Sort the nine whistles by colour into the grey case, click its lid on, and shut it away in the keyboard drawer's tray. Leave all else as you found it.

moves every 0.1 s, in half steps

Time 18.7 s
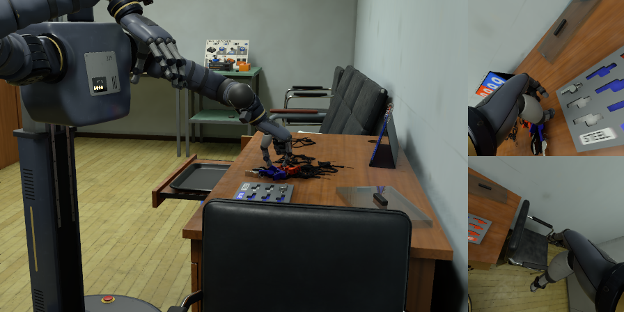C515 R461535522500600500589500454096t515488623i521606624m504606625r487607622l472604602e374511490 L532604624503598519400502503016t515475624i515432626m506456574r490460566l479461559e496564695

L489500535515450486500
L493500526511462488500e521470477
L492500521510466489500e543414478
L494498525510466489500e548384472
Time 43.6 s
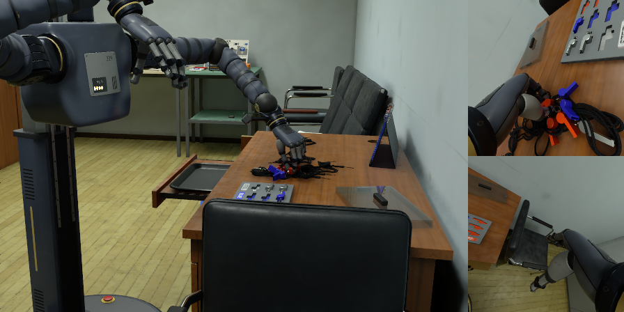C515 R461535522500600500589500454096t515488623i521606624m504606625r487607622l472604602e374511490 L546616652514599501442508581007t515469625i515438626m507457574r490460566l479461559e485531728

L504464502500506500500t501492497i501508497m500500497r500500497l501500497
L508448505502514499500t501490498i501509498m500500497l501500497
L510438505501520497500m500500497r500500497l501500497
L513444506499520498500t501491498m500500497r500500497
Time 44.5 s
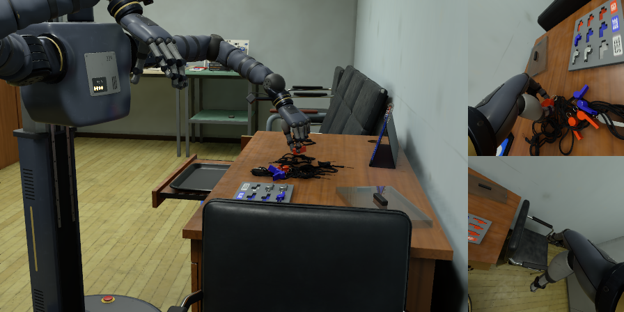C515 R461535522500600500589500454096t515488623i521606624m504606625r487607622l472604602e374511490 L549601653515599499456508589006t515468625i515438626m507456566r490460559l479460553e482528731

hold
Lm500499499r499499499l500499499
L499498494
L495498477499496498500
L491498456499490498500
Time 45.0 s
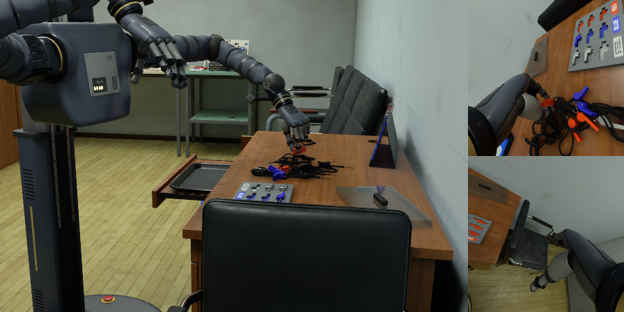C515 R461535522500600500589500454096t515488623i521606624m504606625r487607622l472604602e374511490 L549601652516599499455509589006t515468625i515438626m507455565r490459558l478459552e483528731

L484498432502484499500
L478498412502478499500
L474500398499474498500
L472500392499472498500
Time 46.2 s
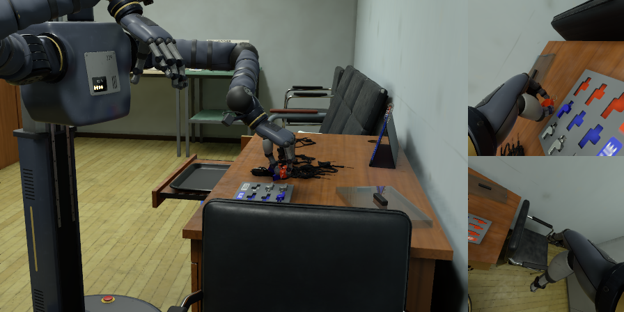C515 R461535522500600500589500454096t515488623i521606624m504606625r487607622l472604602e375511490 L532601586519598508415512551006t515468625i515438626m507455565r490459558l478459552e508534672

L476522413500482496500
L480540435499488498500
L488546455
L494546471500498500500
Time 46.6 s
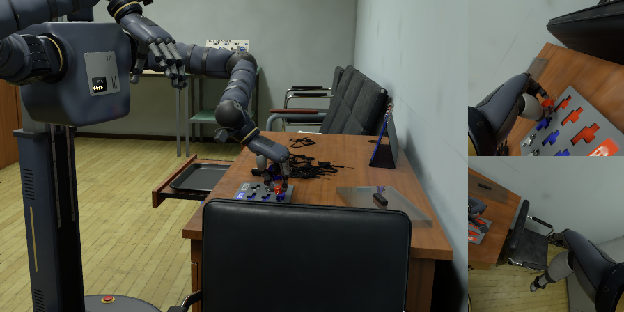C515 R461535522500600500589500454096t515488623i521606624m504606625r487607622l472604602e375512490 L528608571519598509410513542006t515468625i515438626m507455565r490459558l478459552e506540654

L494540480
L494530487
L497516495
hold
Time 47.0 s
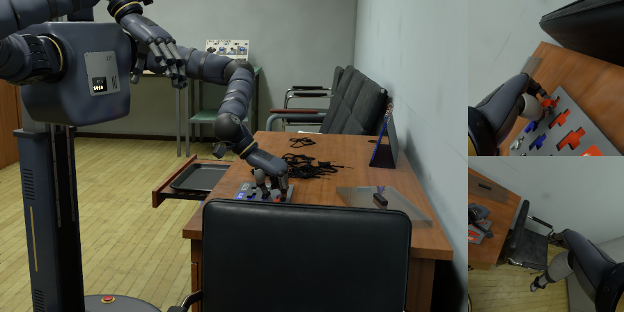C515 R461535522500600500589500454096t515488623i521606624m504606625r487607622l472604602e375512490 L527615567519598510410513542006t515468625i515438626m507455565r490459558l478459552e504544650

hold
hold
hold
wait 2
L500504500499502498500
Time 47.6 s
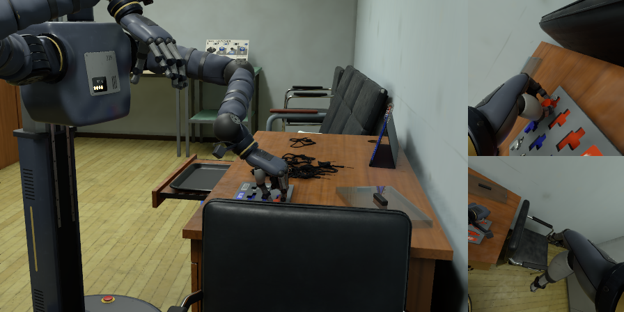C515 R461535522500600500589500454096t515488623i521606624m504606625r487607622l472604602e375512490 L527615568519598510410513542006t515468625i515438626m507455565r490459558l478459552e504544650

L498508501
L497508499499502498500e500498500
L497506499
hold
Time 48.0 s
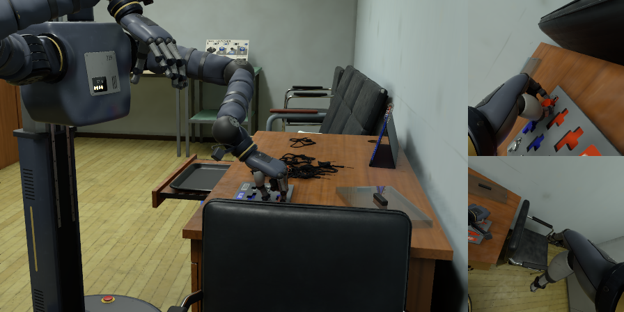C515 R461535522500600500589500454096t515488623i521606624m504606625r487607622l472604602e375512490 L527616567521597509411515543006t515468625i515438626m507455565r490459558l478459552e504544650

L497502502t501493498r500499500
L498502501498500504500t501494499i501507498m500500501l500500501
L501504502496498509500r500500501
L506504501493498516500m499501502
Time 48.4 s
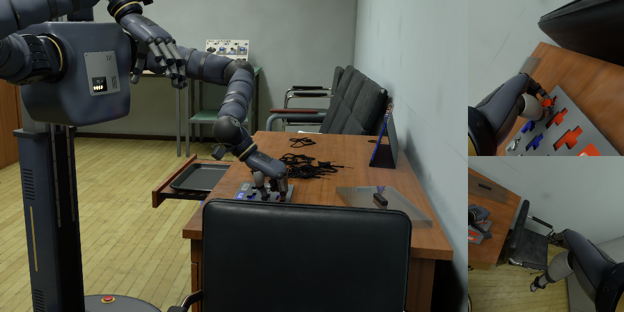C515 R461535522500600500589500454096t515488623i521606624m504606625r487607622l472604602e375512490 L527617567518598507410513543006t515468625i515438626m507455565r490458558l478459553e504545651

L507506503491500520500t501494498i501508497r500500501
L507508503491500520500t502493498i502509497
L505508504493500516500t502492497m500500499
Lt502491498r500500499l501500499
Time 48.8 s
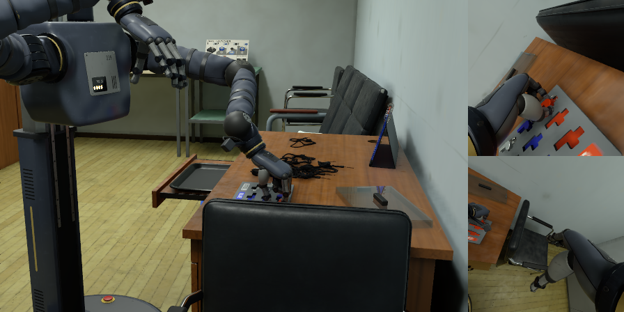C515 R461535522500600500589500454096t515488623i521606624m504606625r487607622l472604602e375512490 L528617568504600502409503542006t515468625i516439626m506456567r490458559l478459553e505545655

L501506502499500503500m500499498
L500506500
Lr500499499
hold
hold
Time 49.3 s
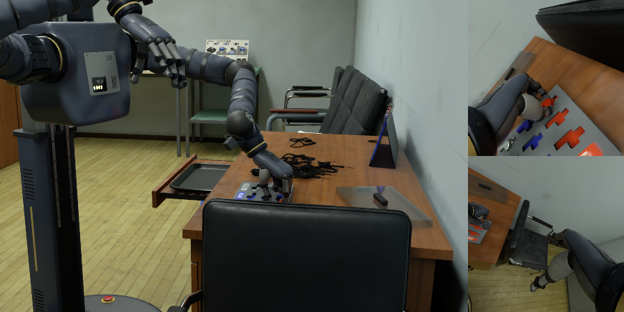C515 R461535522500600500589500454096t515488623i521606624m504606625r487607622l472604602e375512490 L528617568503600501409502542006t515468625i516439626m506455565r490457558l479459552e505545655

Lt501496499i500505499
Lt500501500i500501500r500501500
Lt500502500i500499500
L500506500t500503500i500498500
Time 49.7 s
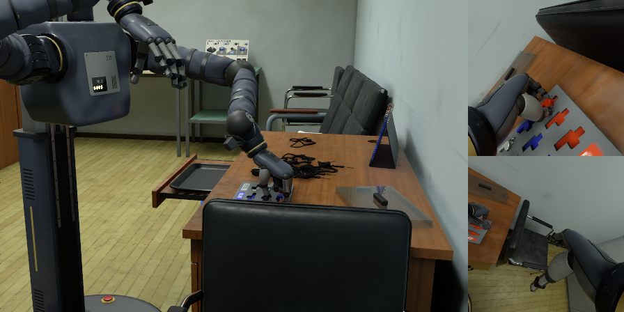C515 R461535522500600500589500454096t515488623i521606624m504606625r487607622l472604602e375512490 L528617568503600501409502542008t515469624i516437626m506455565r490458558l479459552e505545655

Lt500504500i500496499
Lt500507500i500494499m500500502r500500502l500500502
Lt500508500i499494499m500501505r500500504l500501502
Lt500508501i499497500m500500504r500501503l501503503
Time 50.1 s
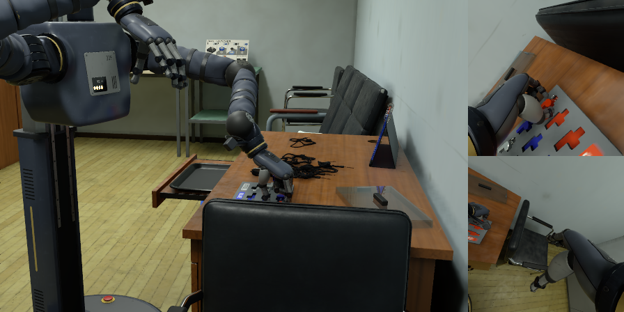C515 R461535522500600500589500454096t515488623i521606624m504606625r487607622l472604602e375512490 L528618568503600501409502542014t515472624i515431625m506456568r490459560l478460554e505546655

L498494501t500507501i499500500m500501506r500500502l501502503
L498476501m500500505r500500502l500501503
L501456509500498500500t500502500i500501500m500501504r500500502l500500502e507472512
L503444519499496503500t500498500m500500502r500500502l500500502e510462520
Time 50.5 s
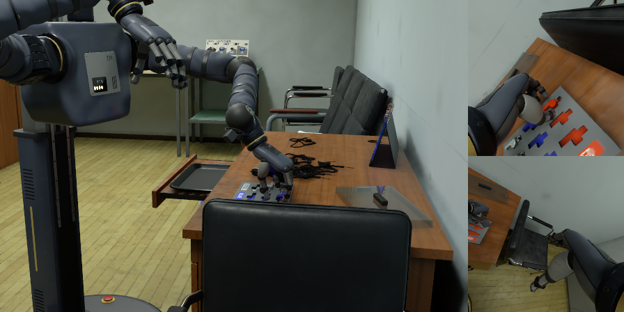C515 R461535522500600500589500454096t515488623i521606624m504606625r487607622l472604602e375512490 L528611569503600501409502541019t515478624i515431625m506457573r490459563l479461558e506543656

L507450541499492506500t500497500r500500502
L508468566499488510500r500500502l500500501
L512486587501484513500l500499501
L513494600501480516500r500501501
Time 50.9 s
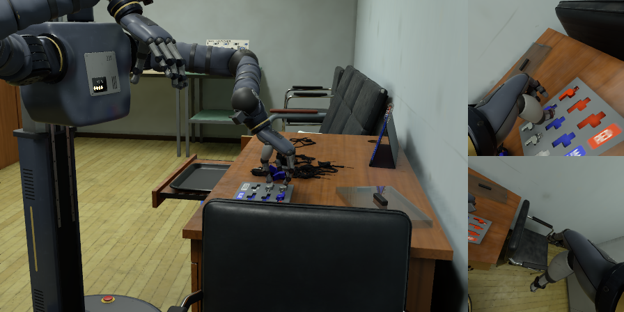C515 R461535522500600500589500454096t515488623i521606624m504606625r487607622l472604602e375512490 L529605584495600501405495532016t515475624i515431625m506457574r490459565l478461559e508538669

L514496609502478518500r500501501e497488589
L516496615502476518500e491484595
L518494616503476519500e486484591
L517496614503478519500e480490588
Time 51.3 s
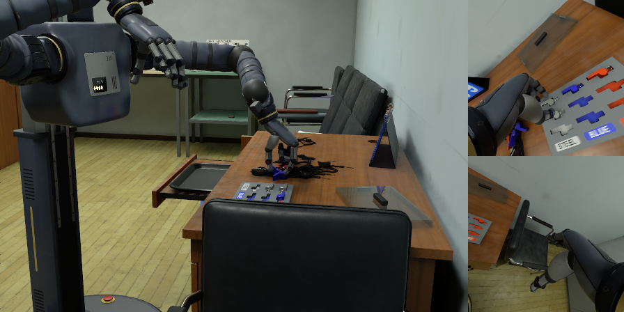C515 R461535522500600500589500454096t515488623i521606624m504606625r487607622l472604602e375512490 L532604608482598500403482515016t515475625i515431625m506457574r490460566l478461559e506536689

L519496613504478518500e477488583
L520500618506478517500
L518500616507478519500
L521496612507478519500
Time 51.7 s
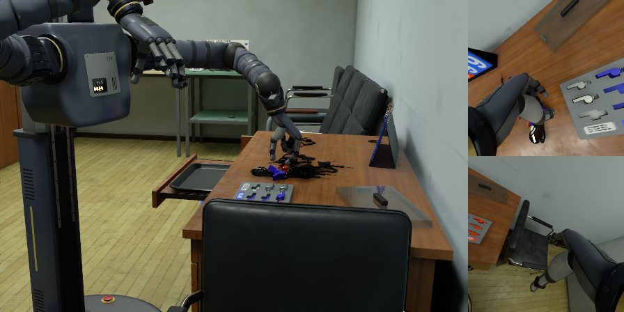C515 R461535522500600500589500454096t515488623i521606624m504606625r487607622l472604602e375512490 L536604633469595499405469498016t515475625i515431625m506457574r490460566l478461559e500534706

L518498607506480517500
L515498599508482516500e471492549
L512500582506486513500e479488534
L508500558505490508500
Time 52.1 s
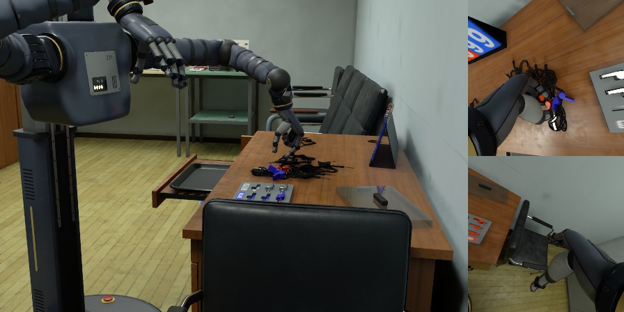C515 R461536522500600500589500454096t515488623i521606624m504606625r487607622l472604602e375511490 L539604653459591498410459485016t515475625i515431625m506457574r490460566l478461559e494532716

L503500536504494507500
L502498515502496503500
hold
hold
hold
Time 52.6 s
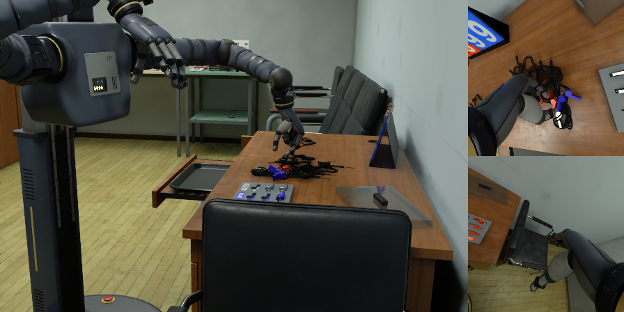C515 R461535522500600500589500454096t515488623i521606624m504606625r487607622l472604602e375512490 L539603656457590499411457482016t515475625i515431625m506457574r490460566l478461559e493532718

hold
L499502498507488500500t500495500i500504500
L497504499515474498500
L494504499524458497500i500504500
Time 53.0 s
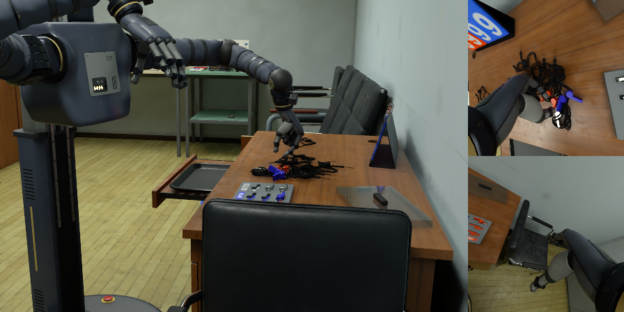C515 R461535522500600500589500454096t515488623i521606624m504606625r487607622l472604602e375512490 L538604656458591500414460468010t515471625i515434625m506457574r490460566l478461559e495532716

L492504498531446497500t500497499
L492506498537438498500t501493498i501506498m500500498r500500498l501500498
L492508498538434497500t500499500i500501500m500499500r499500500l501500500
L492508498536436494500t500497499i500504499m500500499r500500499l500500499
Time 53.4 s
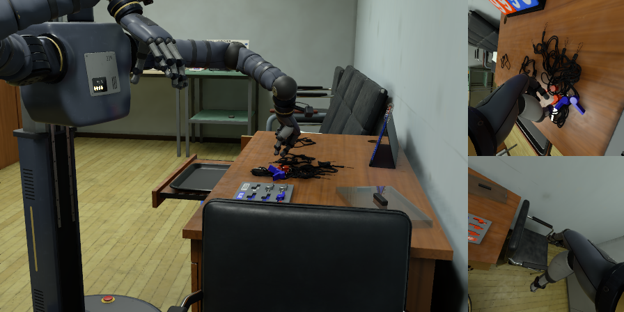C515 R461535522500600500589500454096t515488623i521606624m504606625r487607622l472604602e375512490 L537605656459591504439476425005t515467624i516437625m506456573r490460565l479461559e501533704

L492508498532446494500t500497499i500504499m500500497r500500497l500500497e522504441
L491514501521462496500t500503501i500499501m500500501r500500501l500500501e516508454
L489524502513478499500t500500501i500499500r500500501l500500501
L485536502504490500500t499504501i499497501r500500502
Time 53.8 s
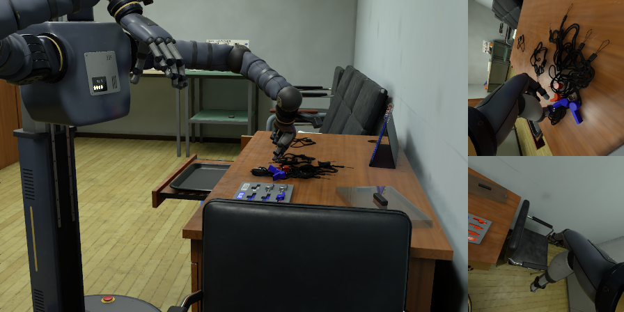C515 R461535522500600500589500454096t515488623i521606624m504606625r487607622l472604602e375511490 L535609656460591507459489409005t515467624i516438625m506457573r490460565l478461559e505536695

L482540502t500502500l500500501
L485530502500500500500
L489518502
L496508500
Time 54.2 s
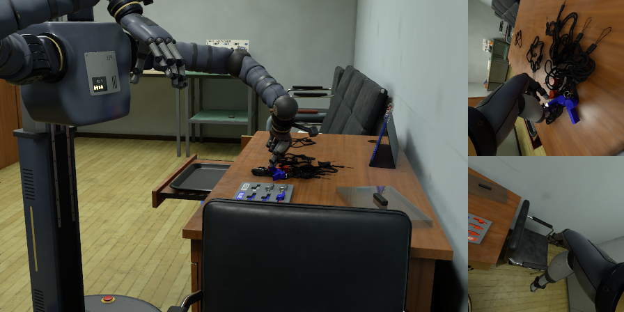C515 R461535522500600500589500454096t515488623i521606624m504606625r487607622l472604602e375511490 L532615656460592507460490409008t515469624i515437625m506456574r490460566l478461559e504539695

L498504501
hold
hold
hold
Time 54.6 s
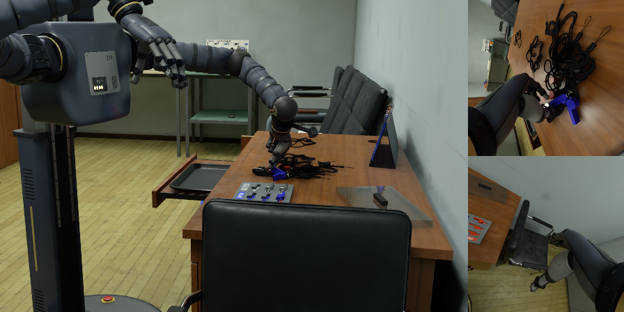C515 R461535522500600500589500454096t515488623i521606624m504606625r487607622l472604602e375512490 L532615656460592507460489409008t515469624i515437625m506456574r490460566l478461559e504539695

hold
Lt500498500i500503500
Lt500496500i501504500
Li501505500
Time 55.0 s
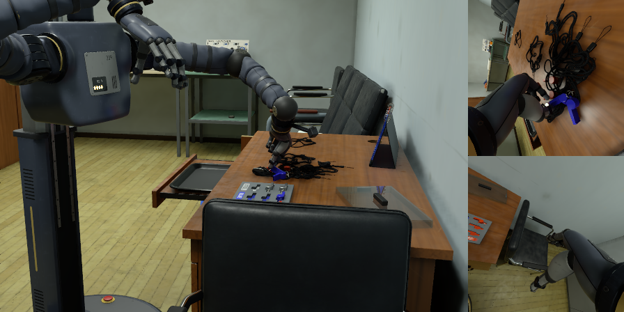C515 R461535522500600500589500454096t515488623i521606624m504606625r487607622l472604602e375511490 L532615656460592507460489409004t515467624i516440625m506456574r490460566l478461559e504539695

Lt500496500i501505500
Lt500497500i500505500
L500500500t500497500i500505500
Lt500497500i501505500
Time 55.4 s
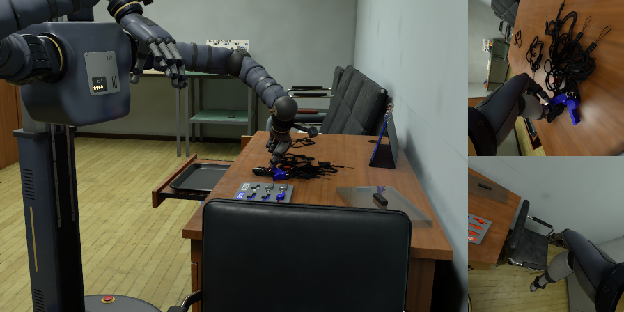C515 R461535522500600500589500454096t515488623i521606624m504606625r487607622l472604602e375511490 L532615656460592507460489409000t515464624i516445626m506456574r490460566l478461559e504539695

Lt500498500
Lt500497499i501504498l501500499
Lt500496499i500505498m500500497r500499498l501500498
Lr500500497l501500497
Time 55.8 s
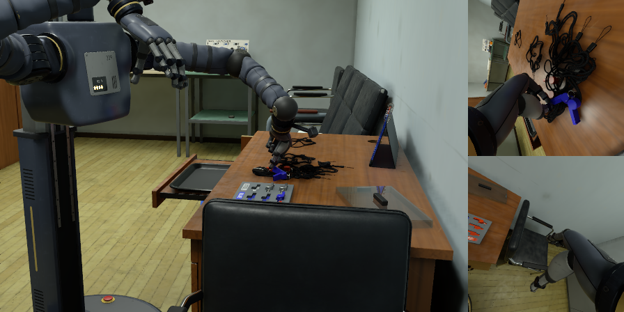C515 R461535522500600500589500454096t515488623i521606624m504606625r487607622l472604602e375511490 L532615656460592507460489409000t515461624i517449625m506456572r490460564l479461558e504539695

L493492504502500503500m500500497r500500497
L484486508503500505500m500500497r500499498l500500498
L477484512r500499498l500499498e499480513
L471484514501500502500t500496499m500500498e498470515
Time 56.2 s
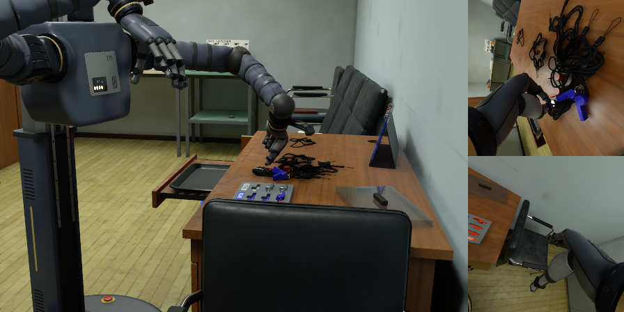C515 R461535522500600500589500454096t515488623i521606624m504606625r487607622l472604602e375512490 L528613658458591508460490409000t515461624i517449625m506456569r490459561l479460555e504537697

L469476515i501504499r500499498e496470519
L472466515t501495498i501505498m500500498l500500499e493468523
L475460513t501495498i501506498r500499498l500500499e493466523
Re500502500 L479460508t501494498i501506498m500499498r499499498l500499498e493468516
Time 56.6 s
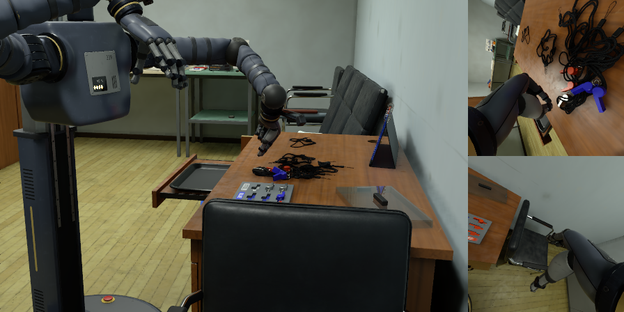C515 R461536522500600500589500454096t515488623i521606624m504606625r487607622l472604602e375511490 L522605661458591508460490409000t515461624i517450625m506456567r490458559l479460554e503530701

L488472503m500499498e497480507
Lr500500499
Lm500500499r500500499
hold
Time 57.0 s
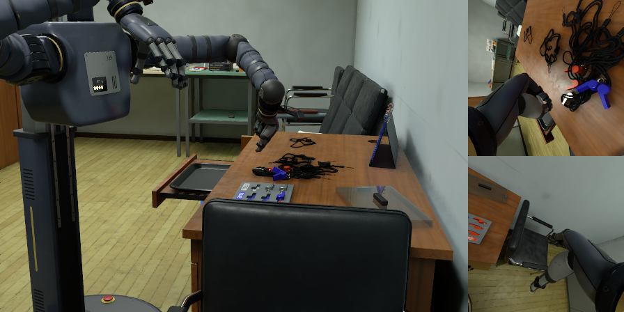C515 R461535522500600500589500454096t515488623i521606624m504606625r487607622l472604602e375512490 L521603661458590508460490409000t515461624i517450625m506455565r490458558l478459553e502527702

hold
hold
L500500500494510501500
L501500497488524500500
L501498494480542498500
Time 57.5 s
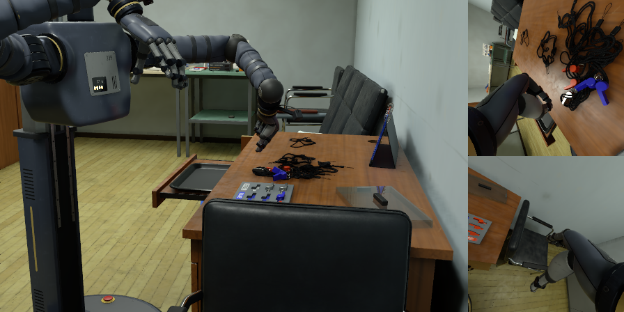C515 R461535522500600500589500454096t515488623i521606624m504606625r487607622l472604602e375512490 L521603661458590508453486413000t515461624i517450625m506455565r490458558l478459553e501527704

L503498493475554497500
L504498491473564498500
L505498490472568496500
L504498488470570498500e462496557
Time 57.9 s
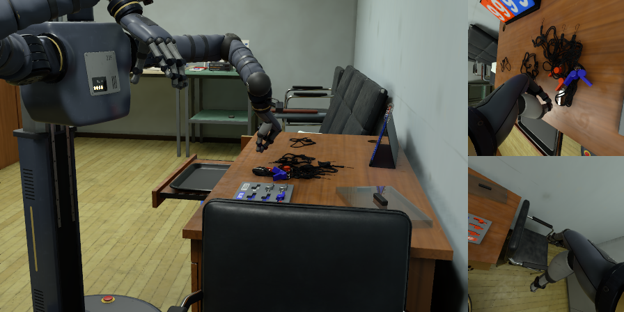C515 R461535522500600500589500454096t515488623i521606624m504606625r487607622l472604602e375512490 L523603659463593508420473447000t515461624i517450625m506455565r490458558l478459553e496527715

L504498488473572498500e461498555
L504498488473572498500e459504552
L504500491475572497500e456508554
L505502492475572497500e458508545
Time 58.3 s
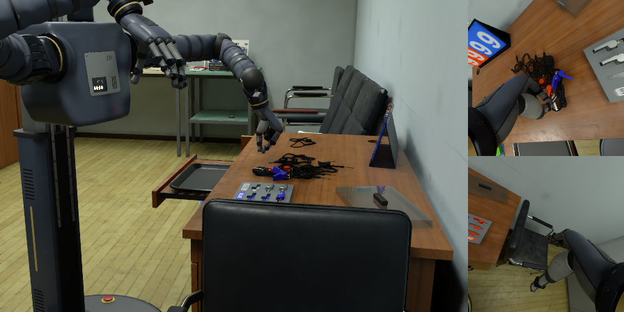C515 R461535522500600500589500454096t515488623i521606624m504606625r487607622l472604602e375512490 L524603656469595508405469501000t515461624i517450625m506455565r490458558l478459553e487527726

L504502491476574499500
L505500490477574498500
L505500490479572497500
L506500491480572498500
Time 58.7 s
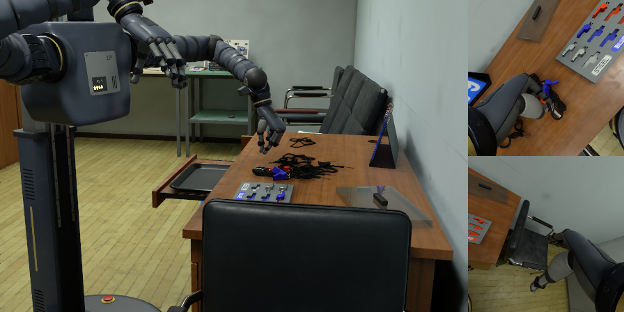C515 R461535522500600500589500454096t515488623i521606624m504606625r487607622l472604602e375511490 L525603654475597508420475555000t515461624i517450625m506455565r490458558l478459553e481529732

L506500491480574498500
L506500491482576497500
L508502490483576496500
L505502490485576498500
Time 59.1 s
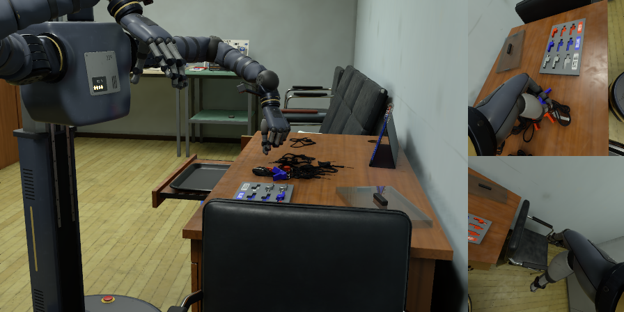C515 R461535522500600500589500454096t515488623i521606624m504606625r487607622l472604602e375512490 L527603652481598508461485591000t515461624i517450625m506455565r490458558l478459553e482530731

L505500490486576497500e533502470
L505500490487576499500e537502460
L505500490489576497500e537504458
L505500490489578497500
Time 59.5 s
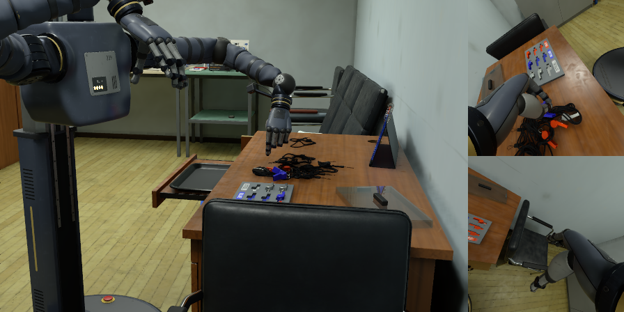C515 R461535522500600500589500454096t515488623i521606624m504606625r487607622l472604602e375512490 L528603650487599507516495599000t515461624i517450625m506455565r490458558l478459553e489531724

L505500490491578496500
L504500491493576497500
L503500489495576496500
L504500488495578496500e538502433
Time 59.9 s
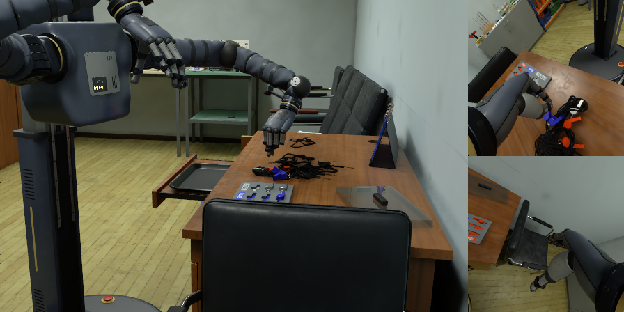C515 R461535522500600500589500454096t515488623i521606624m504606625r487607622l472604602e375512490 L529603647494600507567499575000t515461624i517450625m506455565r490458558l478459553e497533712

L507500489496578498500e535498431
L507498489498576497500e530496434
L505500490501576497500
L505500490502576496500
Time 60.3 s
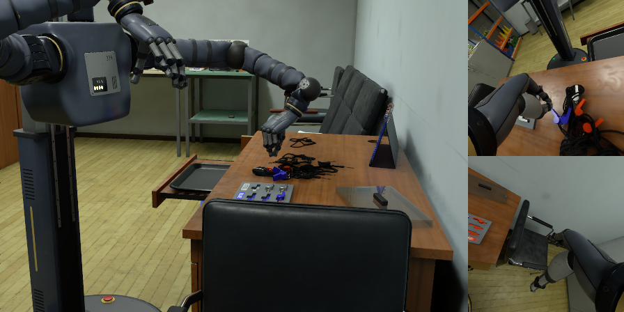C515 R461535522500600500589500454096t515488623i521606624m504606625r487607622l472604602e375512490 L531603645500600506596499527000t515461624i517450625m506455565r490458558l478459553e504533698

L505500490502576496500
L505500490502576496500e515492448
L505500490504576495500e510484456
L504498491505570497500
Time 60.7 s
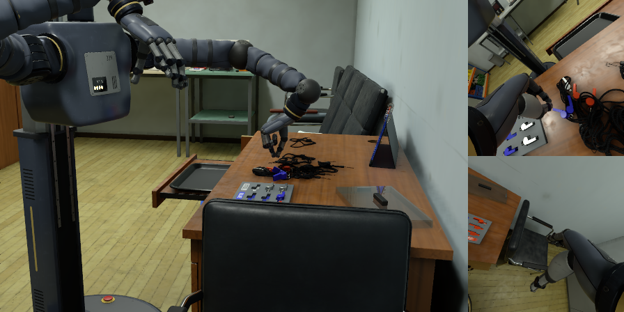C515 R461535522500600500589500454096t515488623i521606624m504606625r487607622l472604602e375512490 L532603643506600506595496470000t515461624i517450625m506455565r490458558l478459553e507531687

L502500492505560497500
L503506493503544498500
L502508496503528498500
L499506498502514499500
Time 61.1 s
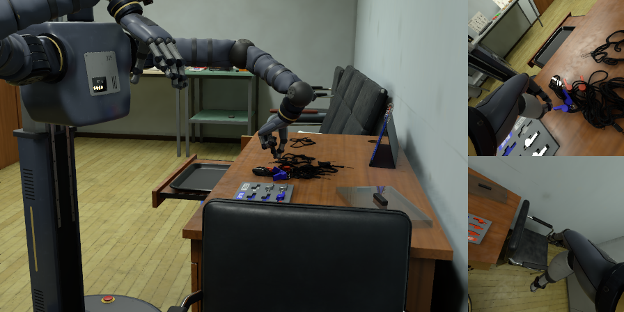C515 R461535522500600500589500454096t515488623i521606624m504606625r487607622l472604602e375512490 L533604642510599506580496440000t515461624i517450625m506455565r490458558l478459553e508531683

L499502498
hold
hold
hold
L503512501503508501500t500496499i500504499
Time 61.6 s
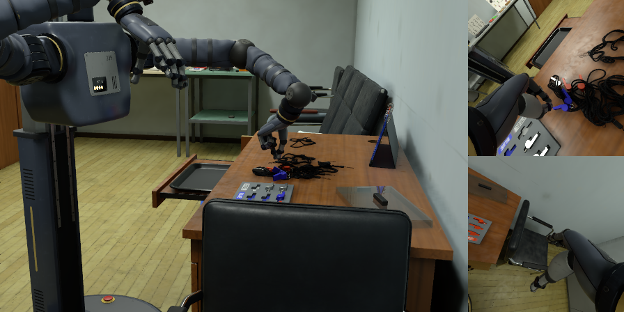C515 R461535522500600500589500454096t515488623i521606624m504606625r487607622l472604602e375512490 L533604641511599506578496438000t515461624i517450625m506455565r490458558l478459553e508531683

L504528500504516502500t500502500i499497500m500501504r500501502l500500502
L507542500505522504500t500508500i498489500m500500506r500501504l501502505
L507548500506526501500t500510501i498483501m500500506r500502507l500501504e504518469
L506546501504518500500i499488499m500500506e501514478
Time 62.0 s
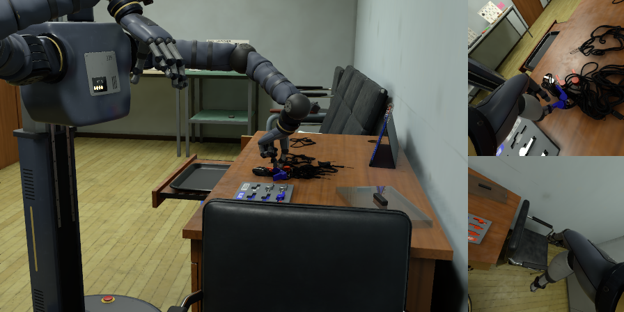C515 R461535522500600500589500454096t515488623i521606624m504606625r487607622l472604602e375512490 L534611642509599508570499429000t515465624i516444626m506456570r490459561l479460556e508534678

L504536502503510501500l500500502
L502526503m500500502r500500502
L501518502
Ll500500501
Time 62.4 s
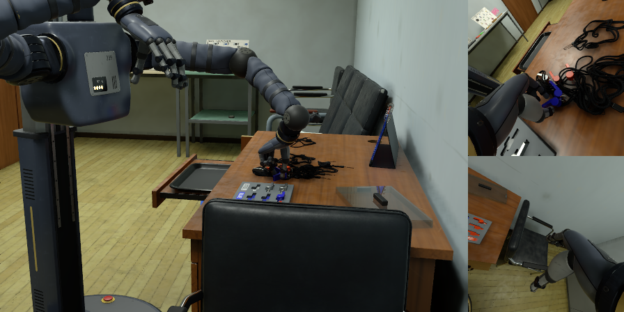C515 R461535522500600500589500454096t515488623i521606624m504606625r487607622l472604602e375512490 L535618642510599509565501424011t515471625i515435625m507456574r490460566l478460558e508537675

L500502500
Ll501501501
hold
Lt500494499i500502500
Lt500493499i500503500
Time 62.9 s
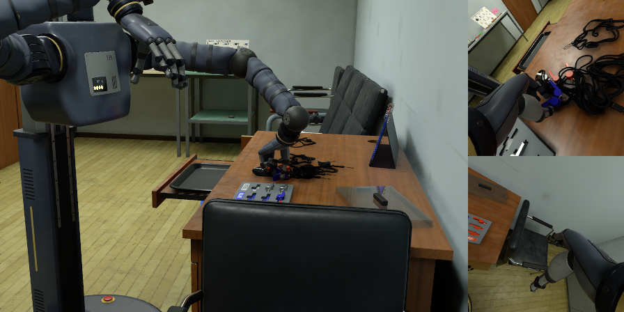C515 R461535522500600500589500454096t515488623i521606624m504606625r487607622l472604602e375512490 L535619642510599509565501424007t515469624i515436625m507456574r490460566l479461560e508537675

Lt500494500
Lt500496500i500503500
Lt500497500i500503500
Lt500496500i500504500
